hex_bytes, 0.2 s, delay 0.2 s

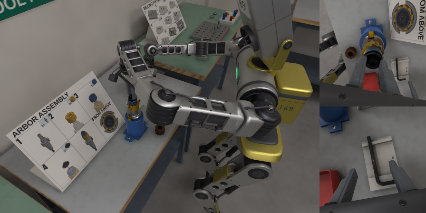R -90 758 920, -24 87 -44, -88 0 48, 60. L -109 604 694, 0 100 0, -63 0 78, 24. Base. Camera 1642, 1 70 72, 100 -1 0

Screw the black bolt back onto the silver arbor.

8008008008008008007558008028047FC804428C7B800800800
